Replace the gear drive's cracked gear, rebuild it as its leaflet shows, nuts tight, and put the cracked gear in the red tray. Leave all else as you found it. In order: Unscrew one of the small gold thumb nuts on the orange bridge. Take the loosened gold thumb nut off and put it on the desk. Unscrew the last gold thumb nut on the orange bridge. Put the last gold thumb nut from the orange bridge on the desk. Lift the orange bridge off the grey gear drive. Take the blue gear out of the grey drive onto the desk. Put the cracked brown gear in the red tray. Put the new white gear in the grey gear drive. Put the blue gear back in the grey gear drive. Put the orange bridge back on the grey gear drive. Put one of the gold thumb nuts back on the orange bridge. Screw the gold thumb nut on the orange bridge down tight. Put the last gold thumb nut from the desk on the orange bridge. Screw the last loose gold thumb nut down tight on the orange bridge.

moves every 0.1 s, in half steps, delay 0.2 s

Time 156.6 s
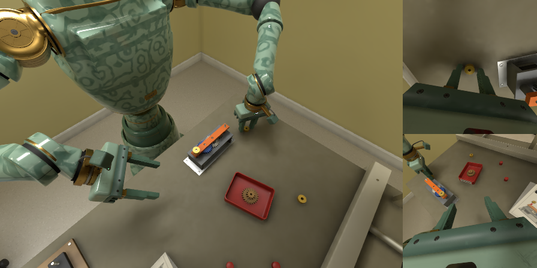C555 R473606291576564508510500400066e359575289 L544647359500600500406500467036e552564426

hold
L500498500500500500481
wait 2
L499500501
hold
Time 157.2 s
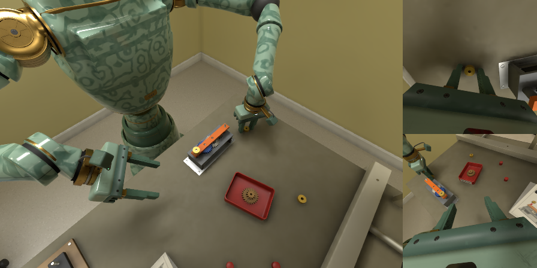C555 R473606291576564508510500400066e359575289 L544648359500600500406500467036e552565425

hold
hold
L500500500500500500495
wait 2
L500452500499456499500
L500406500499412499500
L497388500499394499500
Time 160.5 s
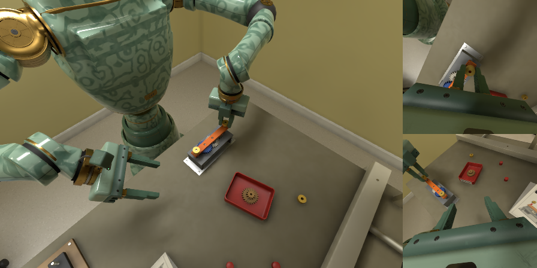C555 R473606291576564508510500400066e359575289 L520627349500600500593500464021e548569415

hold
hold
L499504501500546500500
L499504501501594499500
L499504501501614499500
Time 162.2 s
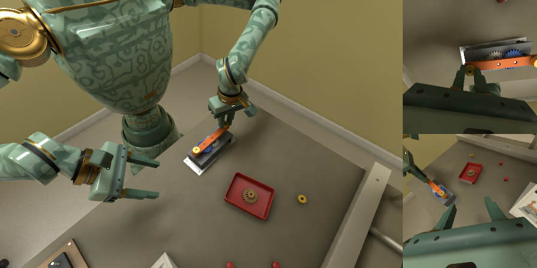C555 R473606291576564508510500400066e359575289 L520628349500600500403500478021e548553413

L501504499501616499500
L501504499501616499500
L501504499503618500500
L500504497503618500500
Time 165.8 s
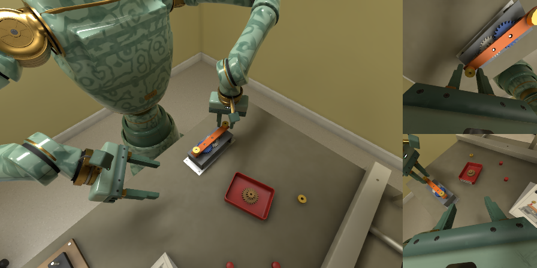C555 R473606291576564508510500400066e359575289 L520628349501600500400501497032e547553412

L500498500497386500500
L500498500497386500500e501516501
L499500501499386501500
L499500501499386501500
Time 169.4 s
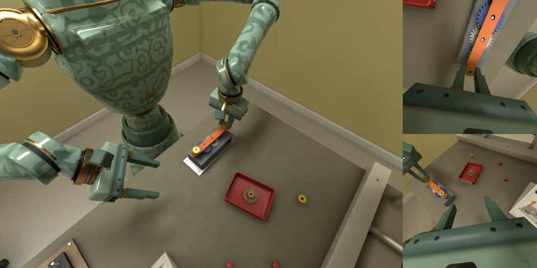C555 R473606291576564508510500400066e359575289 L521628349501600500432501574021e546548411

L497502497501616501500
L496502499501618501500
L497502500503618500500
L497502500503616500500
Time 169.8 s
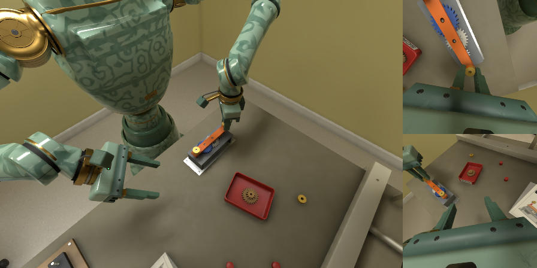C555 R473606291576564508510500400066e359575289 L521628349501600500500500600021e546545410

L496502502503616500500
L497502503503608500500
L497502503503570500500
hold
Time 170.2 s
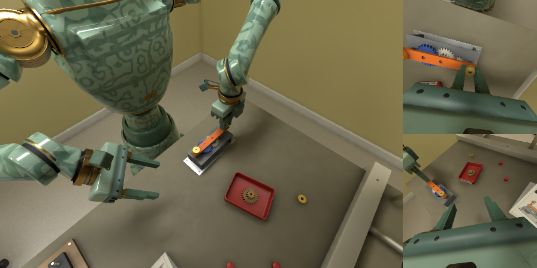C555 R473606291576564508510500400066e359575289 L520628348501600499575500566021e545543410

L497502503503506500500
hold
hold
L499502504501500499515
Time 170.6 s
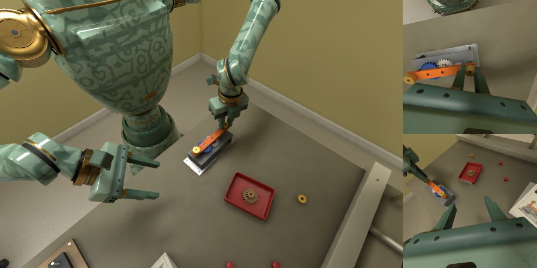C555 R473606291576564508510500400066e359575289 L520628348500600499592500540021e544542409

L499502504501500499511
hold
L500498500
L500498500500492500500
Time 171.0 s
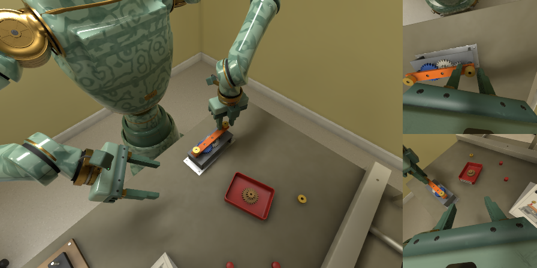C555 R473606291576564508510500400066e359575289 L520629349501600500592499540032e544542409

L500498500499452501500
L499500501499410501500
L499500501499390501500
L499500501499386499500
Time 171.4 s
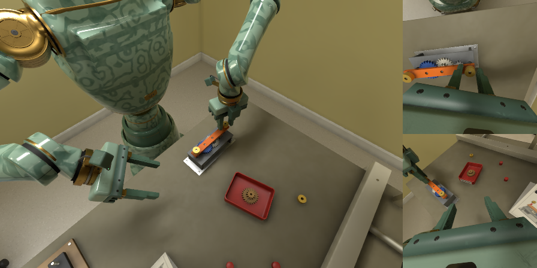C555 R473606291576564508510500400066e359575289 L520629348500600500580500560032e545543410

L500498500499384499500
L500498500497384500500
L500500500497386500500
L499500501499386499500
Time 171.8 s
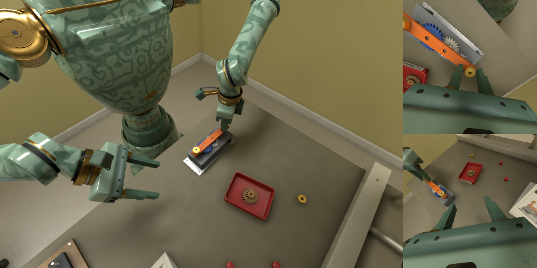C555 R473606291576564508510500400066e359575289 L520629348501600500508500600032e546546410

L500500500499386499500
L500500500497384500500
L500498500497384500500
L499498501497386500500
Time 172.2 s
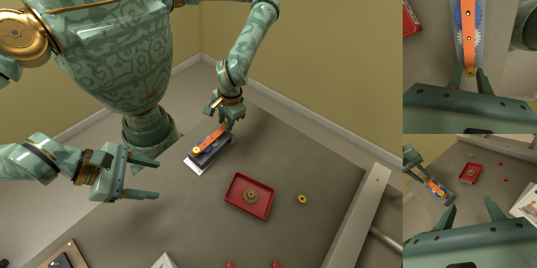C555 R473606291576564508510500400066e359575289 L520629348501600500431500573032e547549411

L497498500499386499500
L499500499499386499500
L500500500497384500500
L500500500497384500500
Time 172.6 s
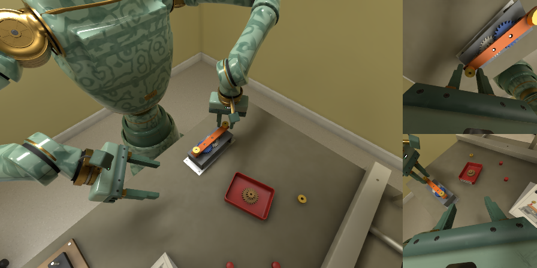C555 R473606291576564508510500400066e359575289 L520629348501600501400501496032e547553412

L499500501497386500500
L499500501499386499500e502516504
L500498500499386499500
L499498499497386500500
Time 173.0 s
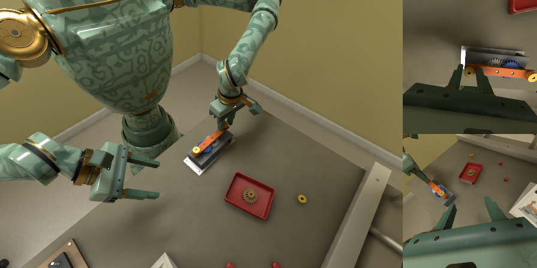C555 R473606291576564508510500400066e359575289 L520629349500600500437500423032e548557413

L499500501499384501500
L499500501499384501500
L500500500497386500500
L500498500499386499500
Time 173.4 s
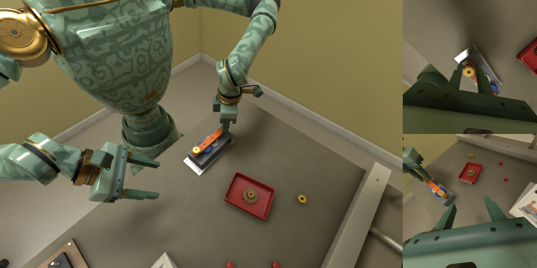C555 R473606291576564508510500400066e359575289 L520629348500600500516500401032e548563414

L500498500499386499500
L499500499497392500500
L499500499499432501500
L499500501500476500485
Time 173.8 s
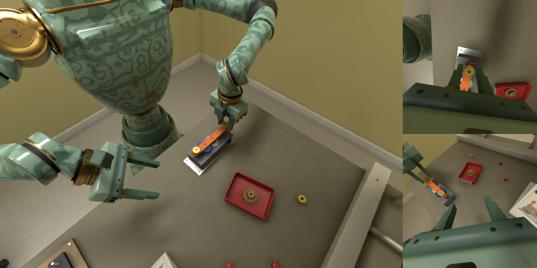C555 R473606291576564508510500400066e359575289 L520629348501600500584499446032e548568415

L499500501500496500500
hold
hold
L500500500500508500495
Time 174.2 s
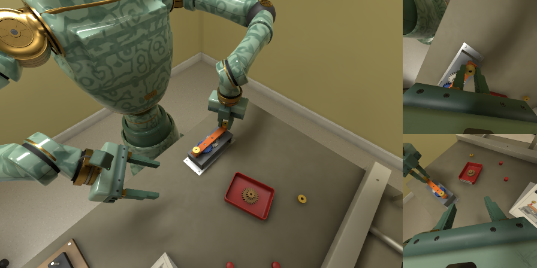C555 R473606291576564508510500400066e359575289 L520629348500600500594500465021e548569415

L500500500500548500500
L501500501501590499500
L501500501501612499500
L503500500503616500500
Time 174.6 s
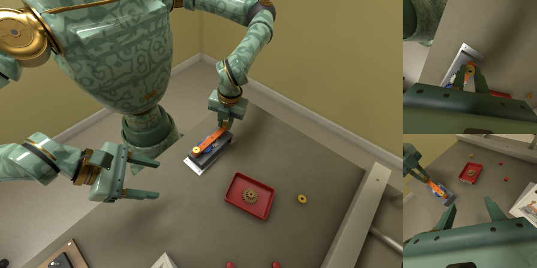C555 R473606291576564508510500400066e359575289 L520629348500600500583500444021e548567415

L503500500501616499500
L504500498501616499500
L506500497501616499500
L506500497501616499500
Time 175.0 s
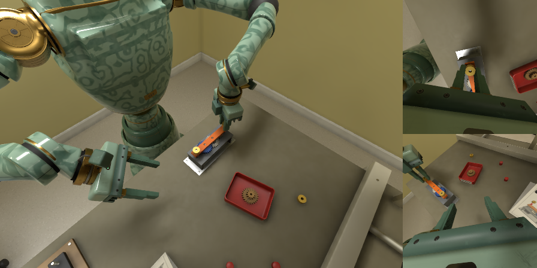C555 R473606291576564508510500400066e359575289 L520629349499600500524500403021e548563414

L507500495500616497500
L505500494500618497500
L505500494501618499500
L504500493501616499500
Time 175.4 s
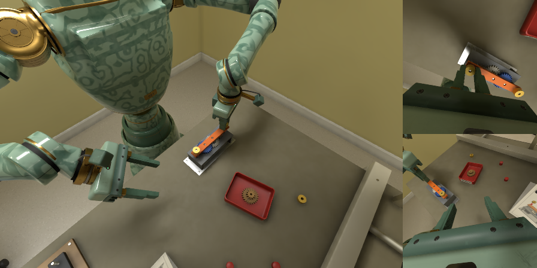C555 R473606292576564508510500400066e359575289 L520629349500600501435500424021e548556413

L502500491499616499500
L502500491499618499500
L500500492500618500500
L500500492500618500500
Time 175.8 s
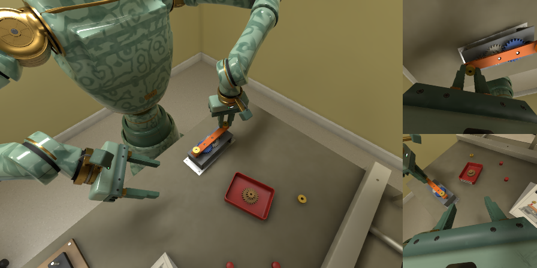C555 R473606292576564508510500400066e359575289 L520629350500600501400500498021e547551412

L498502493500616500500
L497502492500616500500
L495502493501618501500
L495502493501618501500
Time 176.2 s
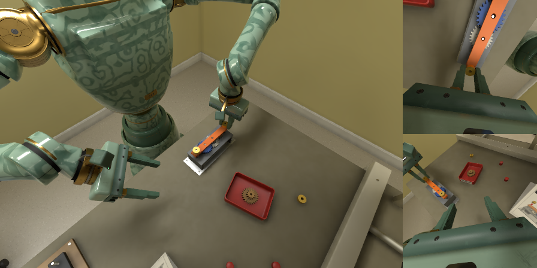C555 R473606291576564508510500400066e359575289 L521629349501600501432500573021e546548411

L494502495501616501500
L494502497501616501500
L494502497501618501500
L493502499503618503500
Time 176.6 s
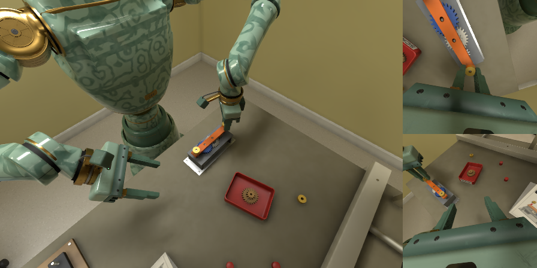C555 R473606291576564508510500400066e359575289 L521629349501600500510500600021e545544410

L494502500504618501500
L496502502503608500500
L496502502503568500500
L497502503503528500500
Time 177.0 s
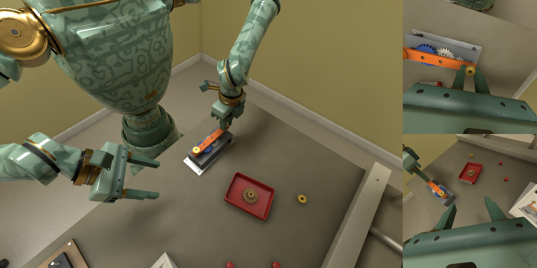C555 R473606291576564508510500400066e359575289 L521629348501600499581500558021e544542409

hold
hold
L497502503500500500515
L497502503500500500511
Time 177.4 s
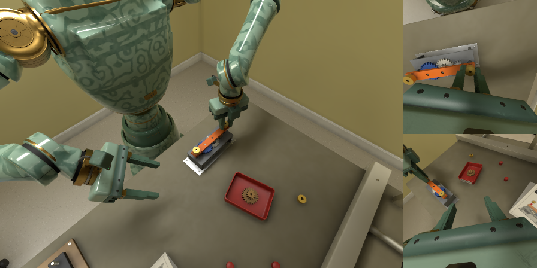C555 R473606291576564508510500400066e359575289 L520629348500600499592500540021e544542409

hold
hold
L499498501500492500500
L499498501500452500500
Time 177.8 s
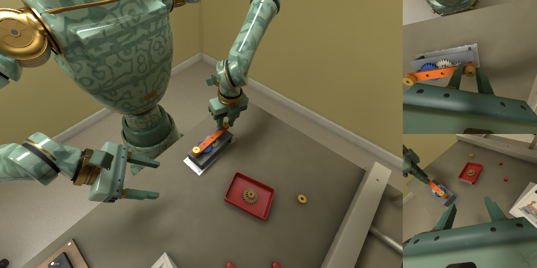C555 R473606291576564508510500400066e359575289 L520629348500600499592500540032e544542409

L500498500500410500500
L500500500497390500500
L500500500497386500500
L500498500497386500500
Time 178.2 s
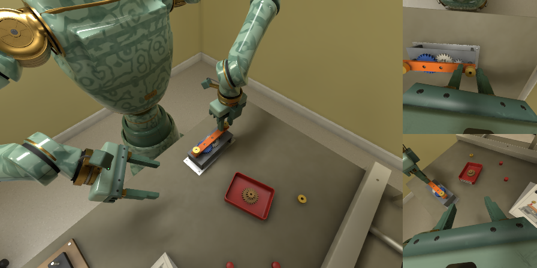C555 R473606291576564508510500400066e359575289 L520629348500600500566500575032e545544409

L500498500499384499500
L499500501499384499500
L499500501497386500500
L500500500497386500500
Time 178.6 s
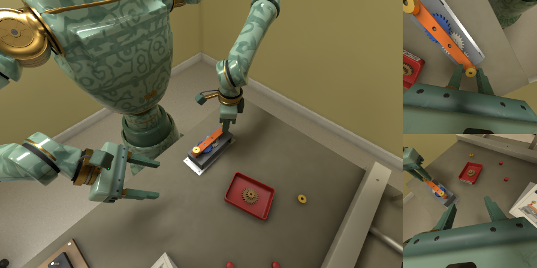C555 R473606291576564508510500400066e359575289 L520629348501600500487500599032e546546410

L500500500497386500500
L499498499497384500500
L499498501497384500500
L500498500499386499500
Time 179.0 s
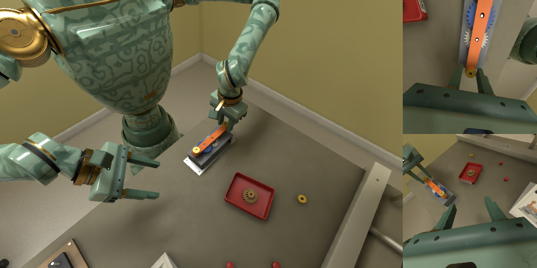C555 R473606291576564508510500400066e359575289 L520629348501600500424501565032e546549411

L500500500499386499500e501512501
L500500500497386500500
L500500500497386500500
L499500501499384501500
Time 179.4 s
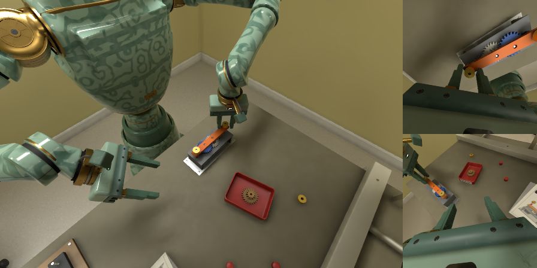C555 R473606291576564508510500400066e359575289 L520629348501600500403501475032e547553412

L499498499497384500500
L499498499499386499500
L499500501500386500500
L499500501497386500500
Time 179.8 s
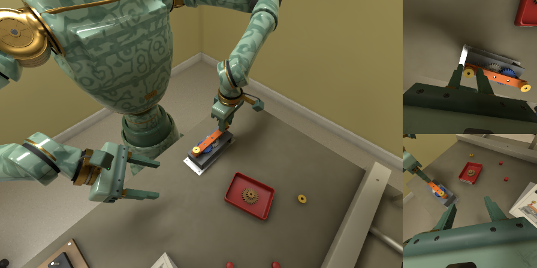C555 R473606291576564508510500400066e359575289 L520629348500600500445500416032e548557413

L500500500497384500500
L500498500497384500500
L500498500499386499500
L500500500500386500500
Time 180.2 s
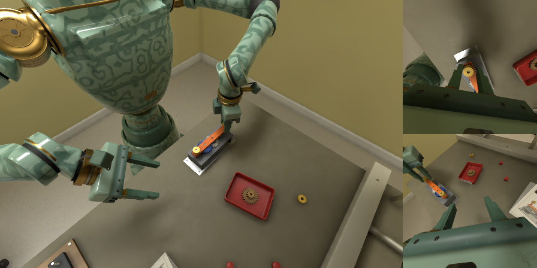C555 R473606291576564508510500400066e359575289 L520629348500600500537500407032e548564414

L499500499499392501500
L500500500497432500500
L499500501499476499485
hold
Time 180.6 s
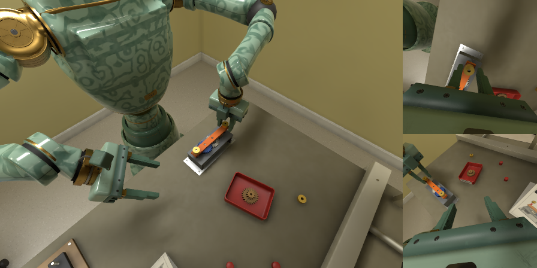C555 R473606291576564508510500400066e359575289 L520629348500600500592500460032e548569415

L501498499500500500500
hold
L501498499500508500495
L503500500500548500500
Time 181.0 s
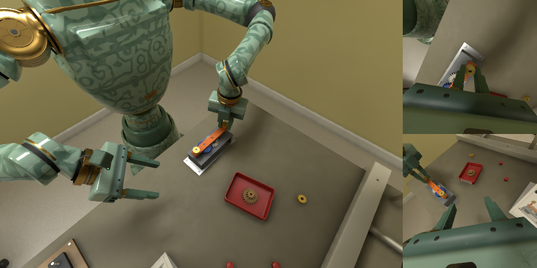C555 R473606291576564508510500400066e359575289 L520629348500600500593500464021e548569415

L503500500501590499500
L503500500501612499500
L504500498501618499500
L504500498501618499500
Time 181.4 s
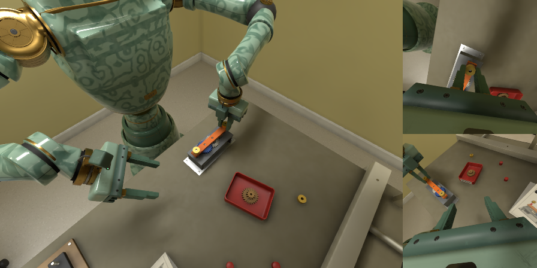C555 R473606291576564508510500400066e359575289 L520629348500600500570500429021e548566414

L506500497501616499500
L507500495501616499500
L508500494500618497500
L507500493500618497500
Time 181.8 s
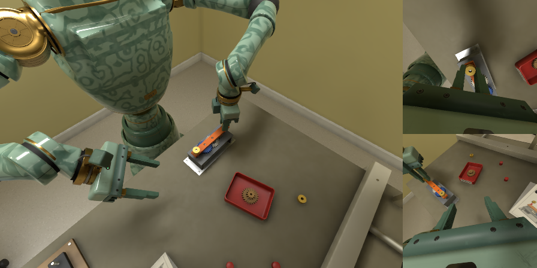C555 R473606291576564508510500400066e359575289 L519629349499600501494501400021e548560413

L508500491499618499500
L507500490499618499500
L505500488499618499500
L505500488499618499500
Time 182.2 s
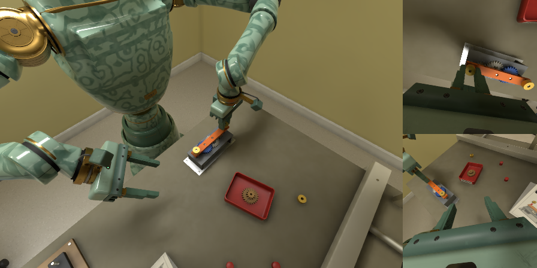C555 R473606292576564508510500400066e359575289 L520629350499600501421500439021e548555413

L504500487499618499500
L501500487499618499500
L501500487497618500500
L498500487499618501500
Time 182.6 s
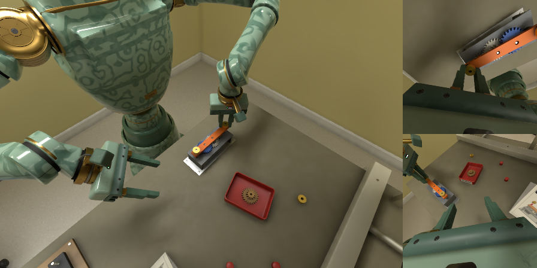C555 R473606292576564508510500400066e359575289 L520629350500600502400500508021e547552412

L497500489499618501500
L495500490499618501500
L495500490499618501500
L494500492501618501500
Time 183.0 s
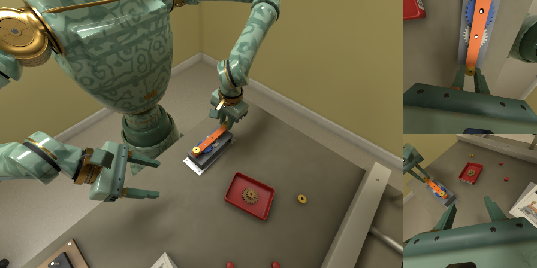C555 R474606292576564508510500400066e359575289 L521629349501600501440500580021e546548411

L494500495501620501500
L494500495501618501500
L493500496501618501500
L494500497501618501500
